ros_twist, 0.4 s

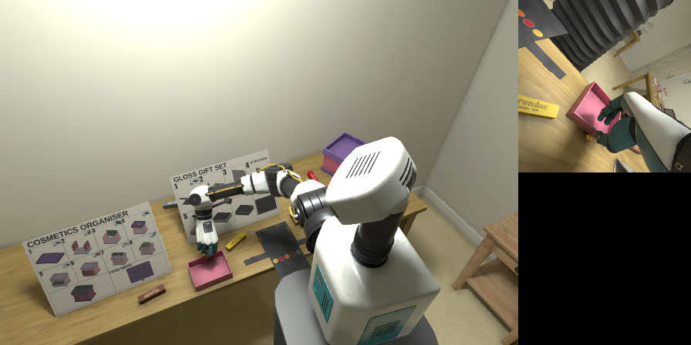R 298 -479 853, 25 5 -97, -16 99 0, 17, tips 15 30 124, 24 62 126, 6 63 125, -10 40 67, -22 39 59. Base. Camera 270 294 1981, -17 -70 -69, -97 25 -2

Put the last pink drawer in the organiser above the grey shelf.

twist: {linear: {x: 0.000, y: 0.002, z: -0.090}, angular: {x: 0.01, y: 0.00, z: 0.00}}
gripper: {position: 0.018}
thumb: {thumb_x: 0.000, thumb_y: 0.000, thumb_z: 0.000}
index: {index_x: 0.000, index_y: 0.000, index_z: 0.000}
middle: {middle_x: 0.000, middle_y: 0.000, middle_z: 0.000}
ring: {ring_x: 0.000, ring_y: 0.000, ring_z: 0.000}
little: {little_x: 0.000, little_y: 0.000, little_z: 0.000}
cmd_vel: {linear: {x: 0.000, y: 0.000}, angular: {z: 0.000}}
